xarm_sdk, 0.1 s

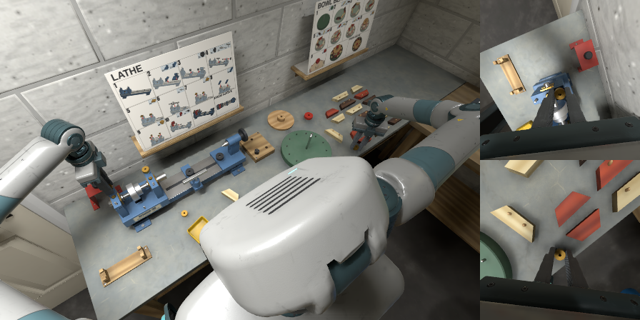R 329 -786 19, 0 1 -100, -77 -64 0, 24. L 620 208 197, -1 0 -100, 98 -21 0, 24. Base. Camera 49 83 926, 47 -34 -82, -57 -82 1
right.set_servo_cartesian([328.6, -785.6, 18.6, -179.7, 0.2, -49.9])
right.set_gripper_position(156)
left.set_servo_cartesian([620.3, 208.0, 196.8, -179.7, 0.2, 77.9])
left.set_gripper_position(157)
base.move(0.0, 0.0, 0.0)

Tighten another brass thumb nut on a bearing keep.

right.set_servo_cartesian([328.8, -785.6, 18.9, -179.7, 0.2, -49.9])
right.set_gripper_position(2)
left.set_servo_cartesian([620.3, 208.9, 197.0, -179.9, 0.6, 45.9])
left.set_gripper_position(3)
base.move(0.0, 0.1, 0.0)
